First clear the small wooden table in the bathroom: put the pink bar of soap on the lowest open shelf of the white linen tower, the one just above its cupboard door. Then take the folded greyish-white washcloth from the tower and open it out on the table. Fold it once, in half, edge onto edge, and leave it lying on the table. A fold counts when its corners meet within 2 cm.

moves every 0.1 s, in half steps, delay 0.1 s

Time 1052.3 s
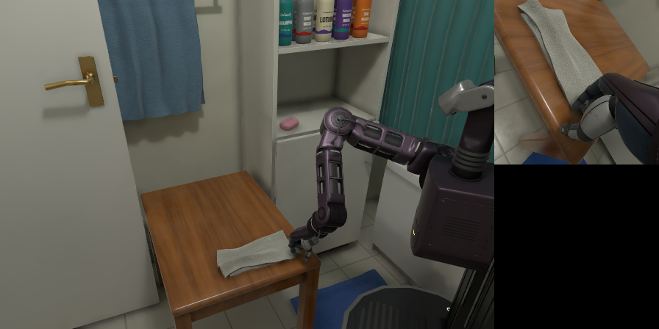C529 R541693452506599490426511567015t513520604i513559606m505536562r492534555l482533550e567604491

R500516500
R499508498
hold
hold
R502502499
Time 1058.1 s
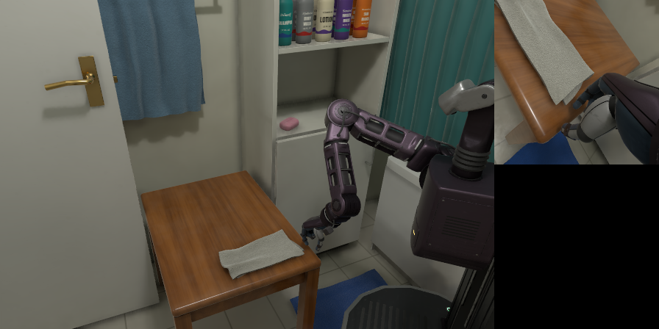C529 R551692463505600492426509566015t513520604i512559605m505536562r492534555l482533550e572600499

R495522498
R498512496
hold
R499502498i501500501
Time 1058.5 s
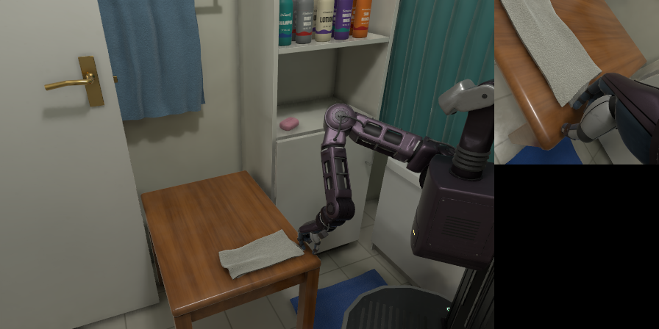C529 R549696463506599491426510566015t513520604i512559605m505536562r492534555l482533550e571603499

hold
hold
R501502497
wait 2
Ri500501500
R503502492
R505500487
R506500484i500501500
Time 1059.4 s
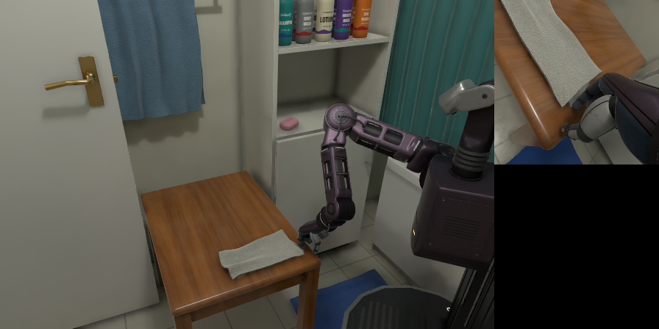C529 R550696462505599491426510566015t513519604i513559605m505536562r492534555l482533550e571603499

R506500484
R506500484
R507500486i500499500
R504500489
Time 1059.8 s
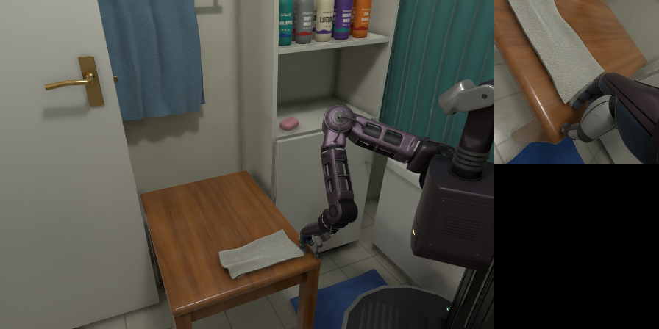C529 R550696460506599491426510566016t513519604i513560605m505536562r492534555l482533550e570603497

Ri500498500
R501500497
Ri500498500
Ri500498500
R499494498
R497484499
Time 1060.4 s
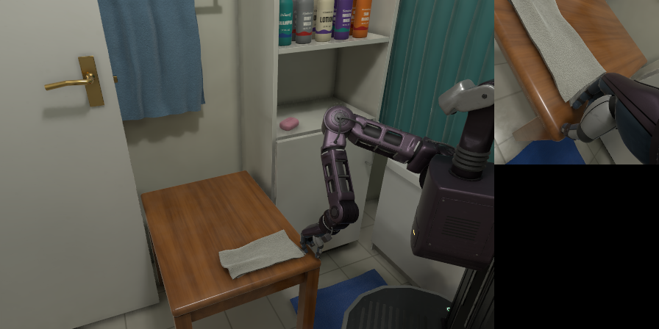C529 R551695459506599490426511566015t513519604i512559606m505536562r492534555l482533550e569603496

R487472495501502502500
R470466492504504505500
R446464487505506506500i500501500
R425466484507506506500
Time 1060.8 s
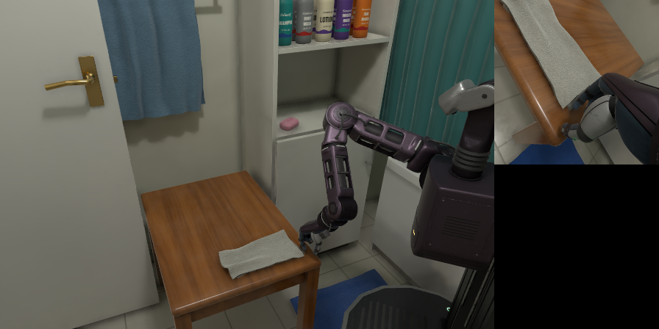C529 R548691458504600491427509567015t513519604i513558606m505536562r492534555l482533550e570600495

R412476480506508504500
R405488479506506504500
R401498479504506505500e479534468
R401500479503506503500e477562482
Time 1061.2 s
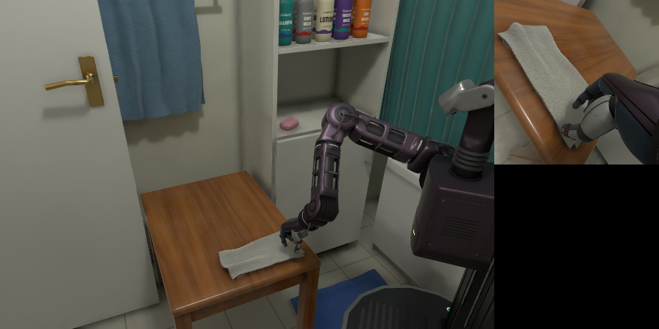C529 R529686455501600496430504571015t513519604i513559606m505536562r492534555l482533550e567601487

R401500479503506503500e476580485
R401502481505506502500e479586477
R407502483506506504500e480578461
R416502485504506505500e485562452
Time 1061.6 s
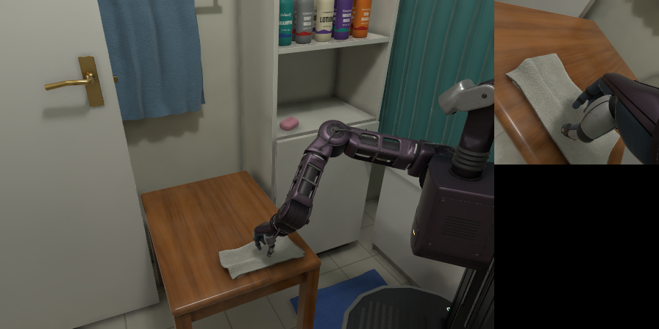C529 R511686451501600498433502574015t513519604i513559606m505536562r492534555l482533550e563613484

R428502486503504503500e490548448
R440502488503504503500e491540445
R459500492
R482500495
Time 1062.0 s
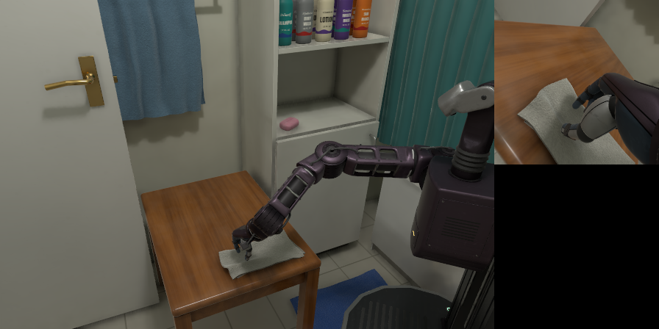C529 R496687449500600501435500576015t513519604i513559606m505536562r492534555l482533550e561623474

hold
hold
hold
R501506502t500493500i500507500
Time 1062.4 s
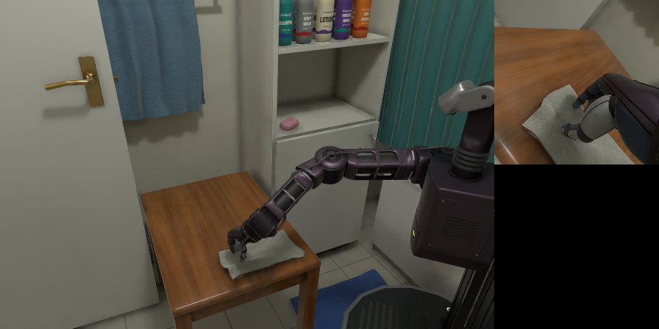C529 R494687448499600501436499576015t513519604i513559606m505536562r492534555l482533550e561625472

R502512505t500484500i500517500
R503516507t500485500
R505514506e504518514
R505514506499500498500e503522512
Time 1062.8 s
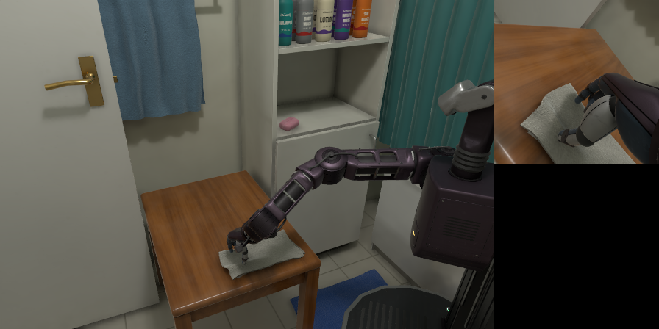C529 R494689449499600501436498576035t512507605i513573606m505536562r492534555l482533550e561626472

R505516506e501522508
hold
hold
hold
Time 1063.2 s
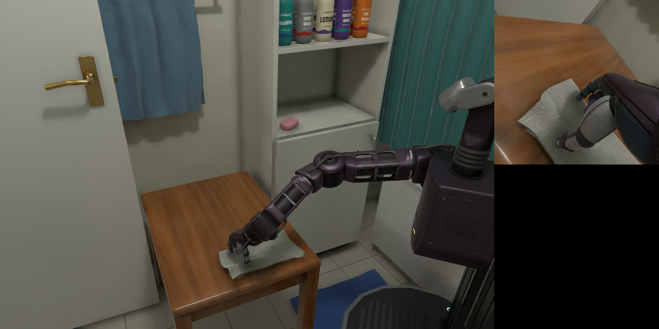C529 R495692450500600501436499576040t512503604i513576606m505536562r492534555l482533550e561630474

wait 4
R502504499
R502512499501500502500
R502520499502500504500
R502522499502500504500
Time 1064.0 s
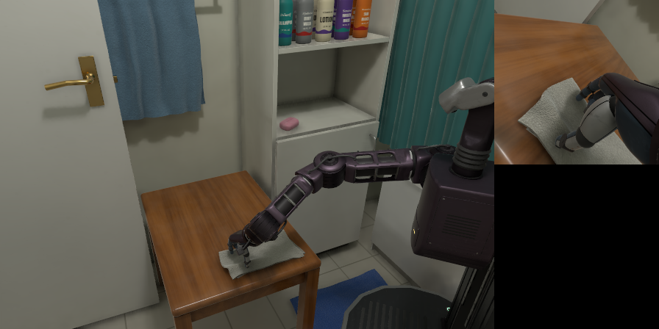C529 R495693450500600501436499577040t512503604i513576606m505536562r492534555l482533550e561630474

R502518499
R502512499501500502500
hold
R500508500
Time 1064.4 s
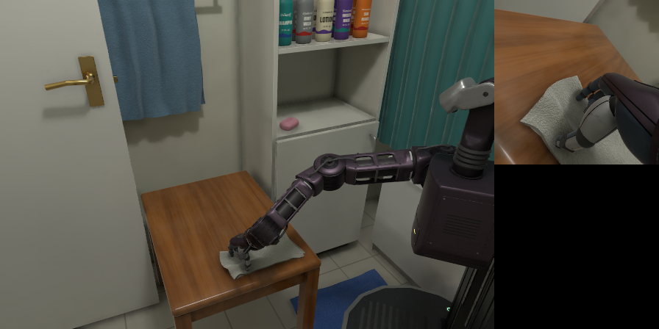C529 R495695450497600502436497576040t512503604i513576606m505536562r492534555l482533550e561632474

R500506500
hold
Rt501500500i500500499
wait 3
Rt502496501i501504501
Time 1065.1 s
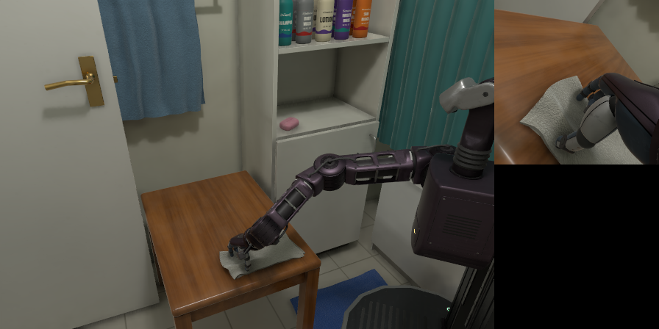C529 R495695450498600501436497576041t512503604i512576605m505536562r492534555l482533550e561632474

R499504503498500496500t502486499i501512500
R497506503497500493500t503484498i501515498
R497508503495500494500t502484496i500514496
R497504503t501490496i500509496
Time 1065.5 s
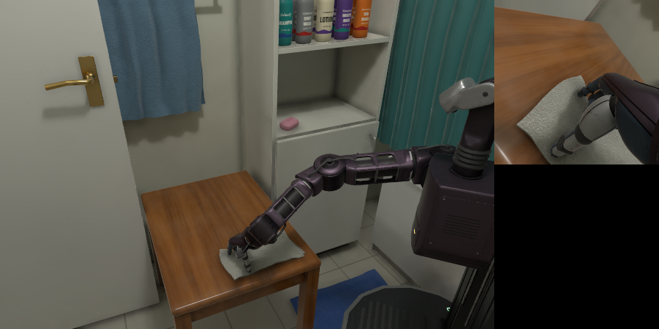C529 R495696451501600500435501576058t514491604i513587605m505536562r492534555l482533550e561632473

R496504506499500498500t499497499i500506497
R496504506499500498500t498503501
R496504506t499505502
R496504506i501503498
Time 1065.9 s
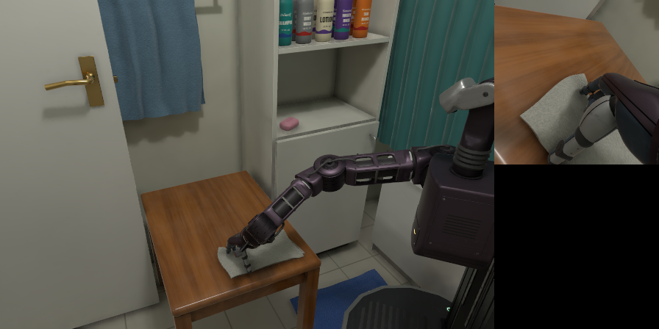C529 R494696451501600499435502576064t513487602i513590603m505536562r492534555l482533550e561632473

Rt500503501
R499506503i501503499
hold
Ri501502499
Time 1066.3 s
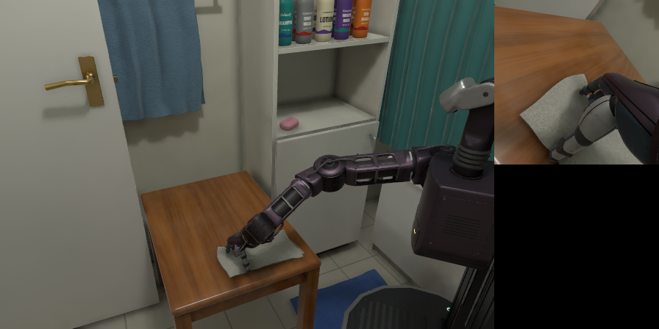C529 R493696452501600499435501576061t513490603i513591603m505536562r492534555l482533550e561633473

hold
Ri501500500
Ri501499500
Ri501498500
Ri501497501
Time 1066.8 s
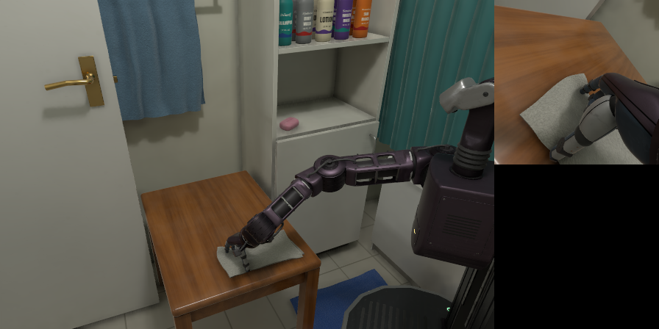C529 R493696452501600499435501576061t513490603i513591603m505536562r492534555l482533550e561633473

Ri501494502
Ri501492503
Ri501490503
R502504499t499501500i501488504
Ri501487504
Ri501486504
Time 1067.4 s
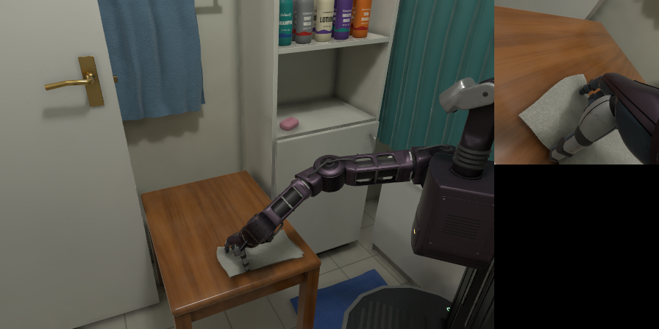C529 R493696452501600499436501576060t513490603i513589603m505536562r492534555l482533550e561633473

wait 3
Ri500489502
Rt500499500
hold
Rt501500500
hold
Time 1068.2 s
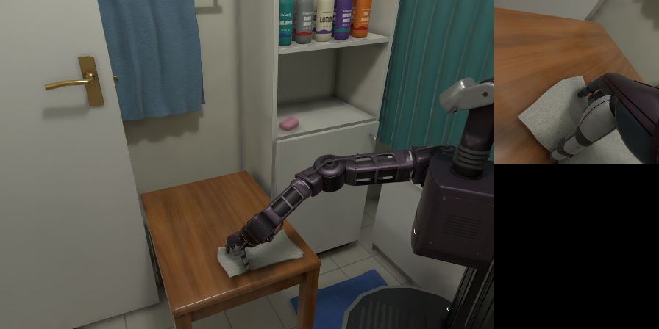C529 R493696453500600500435500576057t513490603i513584605m505536562r492534555l482533550e561632473

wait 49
R502492499i501492501
R508482499497498497500e502492519
R522472499499494498500
R539466500501488502500i500500501
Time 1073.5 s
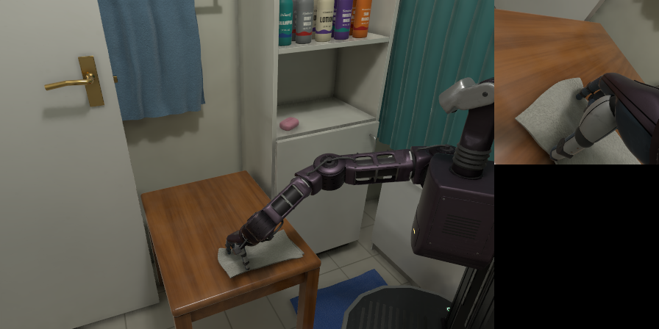C529 R493694452501600499435502576053t513490603i514577606m505536562r492534555l482533550e561632475

R560464502504482505500i499510498e507442565
R580470501505478506500i499511497
R589482504508480507500i500508497e514422546
R588492504508484507500e513426529
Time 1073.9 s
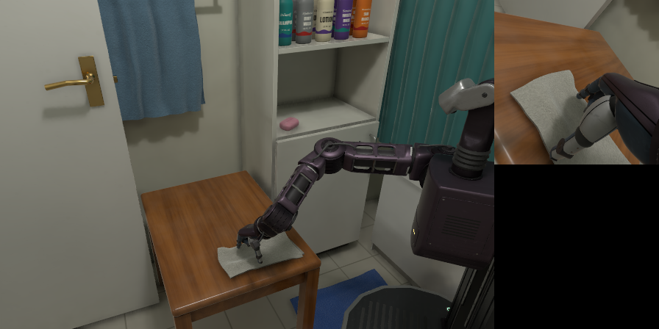C529 R506687453497600502426497567056t513490603i513582606m505536562r492534555l482533550e564619489

R575498506507488506500i500505498e510432507
R559500504503490503500e507450501
R536500501503494501500e505468496
Re501488497
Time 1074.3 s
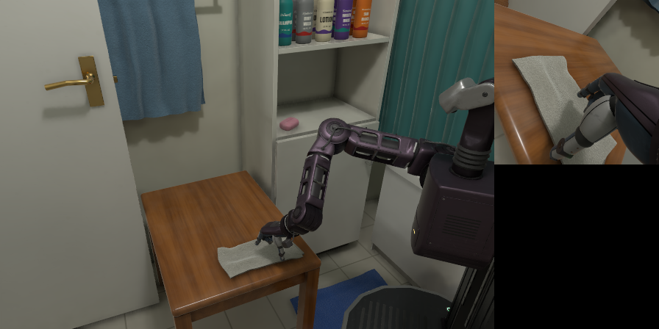C529 R520687454492600505421491560057t513491603i513584605m505536562r492534555l482533550e565609490

hold
hold
R500500500
hold
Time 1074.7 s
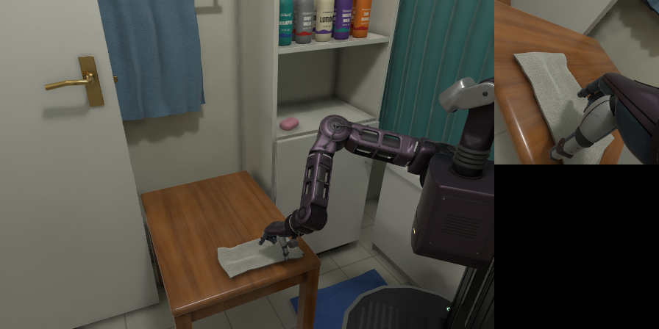C529 R520687454492600505420491560057t513491603i513584605m505536562r492534555l482533550e565608489

hold
hold
hold
hold
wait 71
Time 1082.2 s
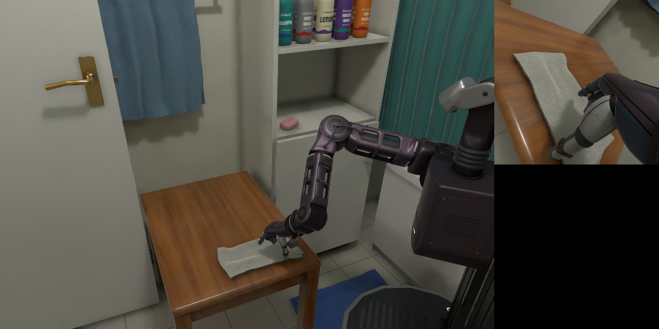C529 R520687454492600505420491560058t513491603i513586605m505536562r492534555l482533550e565608489

hold
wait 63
R507498466499496498500e494506483
R513498433498492496500e488520468
R519498406498488495500
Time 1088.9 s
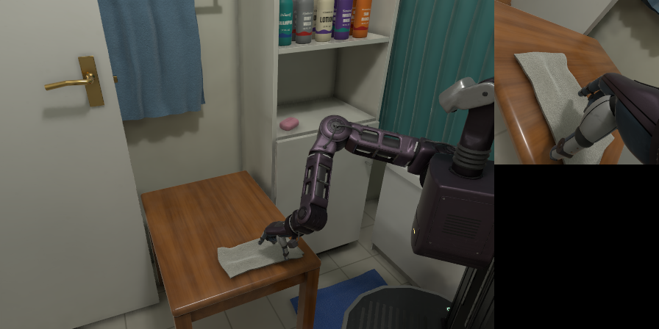C529 R521687452493600505420491559058t513491603i513587605m505536562r492534555l482533550e565609489

R519498397498486495500
R520498392497486493500
R520500394497486493500e490506425
R518510400495488494500e493512426
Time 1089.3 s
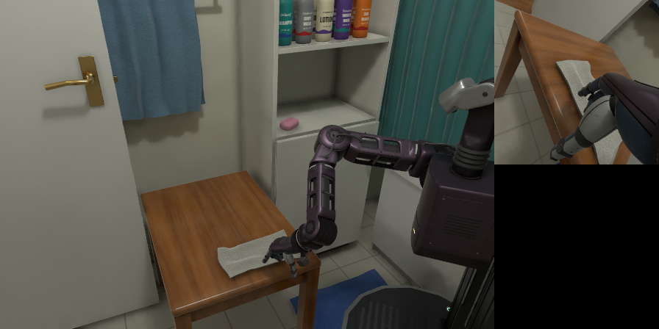C529 R525687430497600502414496551058t513491603i513587605m505536562r492534555l482533550e561612473

R514526410496488495500e495530430
R510550434e496554447
R503570459e497570464
R500580476500498500500e502580479
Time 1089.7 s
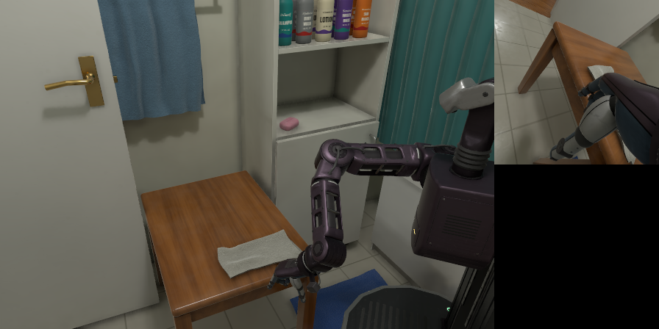C529 R527692415500600501411500546058t513491603i513587605m505536562r492534555l482533550e561618463

R499582483e505582482
R499572487e508574490
R500558491e509562491
R500536496
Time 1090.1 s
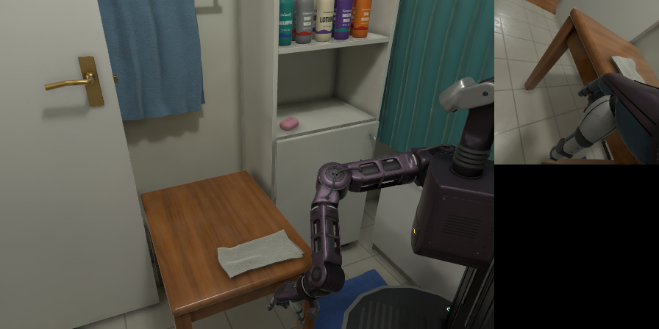C529 R527709410501600501411500545058t513490603i513587605m505536562r492534555l482533550e562636459

hold
hold
hold
hold
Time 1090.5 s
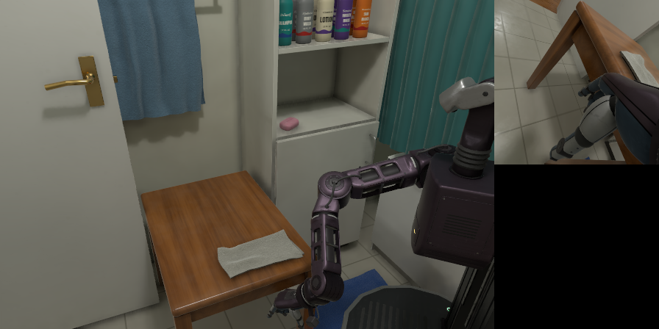C529 R527712410500600501411500545058t513490603i513587605m505536562r492534555l482533550e562638459

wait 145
R522502510500490500500
R545504517500480500500
R560506526498474501500e496496550
R562508527498474501500e498498549
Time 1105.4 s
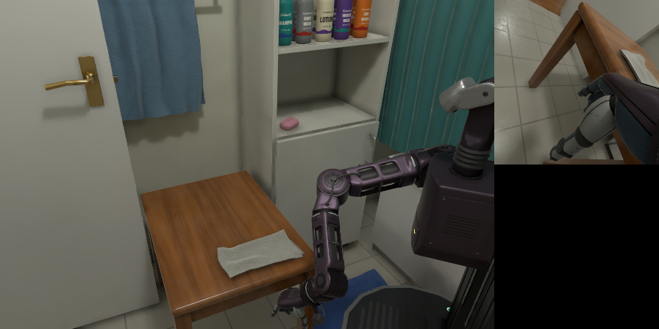C529 R531712412500600501408500539058t513490603i513587605m505536562r492534555l482533550e562637462

R562508527500472500500e500500544
R562506525500472500500e501498541
R560506526500472500500e503502540
R557506525499474498500
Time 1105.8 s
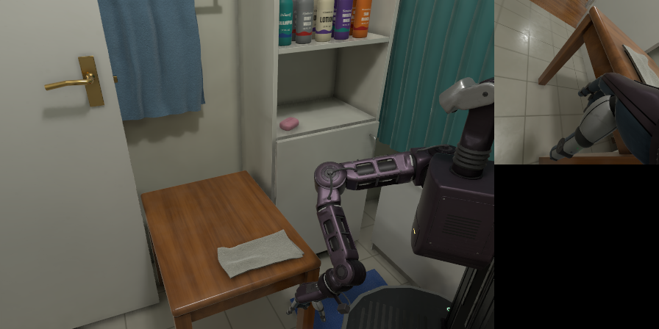C529 R543714417499600500402499521058t513490603i513587605m505536562r492534555l482533550e562637471

R551506521499478498500
R541504517502482499500
R524502509
R511502504500496500500
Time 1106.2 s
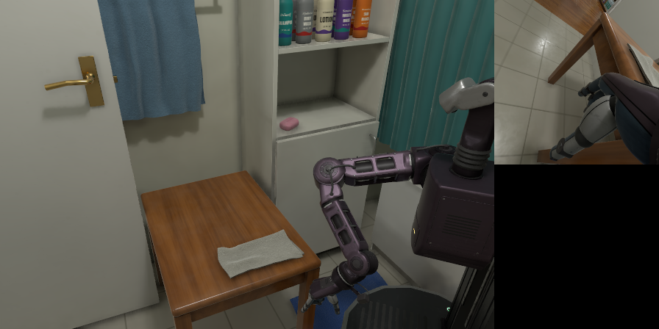C529 R553715421500600499400500505058t513490603i513587605m505536562r492534555l482533550e562636477

hold
hold
hold
hold
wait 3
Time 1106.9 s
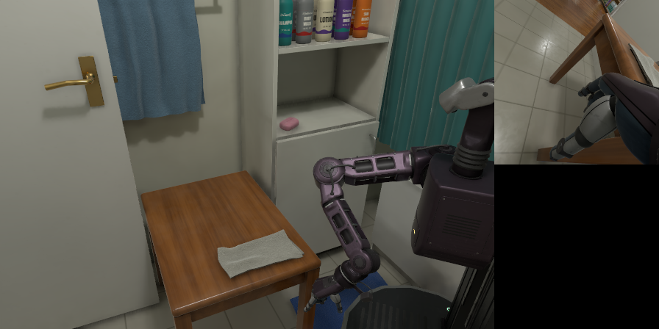C529 R555715422500600499400500503058t513490603i513587605m505536562r492534555l482533550e562637478

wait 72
R488470499501504497500
R476438495501510497500e493448499
R467414495501514497500e492424501
R462408493500516496500
